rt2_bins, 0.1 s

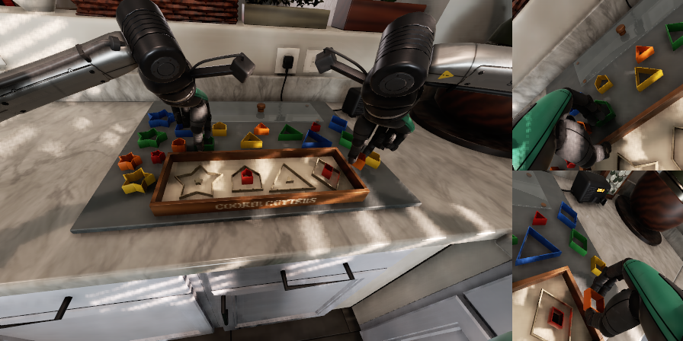R 435 -273 84, 1 0 -100, 51 -86 0, 24, tips 15 28 124, 24 67 125, 7 66 124, -10 41 57, -21 41 52. L 534 51 80, 1 0 -100, -99 10 -1, 33, tips 15 -23 124, 24 -71 125, 6 -72 125, -10 -40 66, -22 -39 59. Base. Head -11 31. Camera 164 10 317, 72 -17 -67, -18 -98 6

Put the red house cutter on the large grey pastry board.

0 125 119 128 128 128 128 232 128 128 128 128 128 128 128 128 128 128 129 127 128 129 127 116 115 128 128 128 126 174 128 126 128 128 128 128 128 128 128 128 128 127 128 128 128 128 128 128 128 128
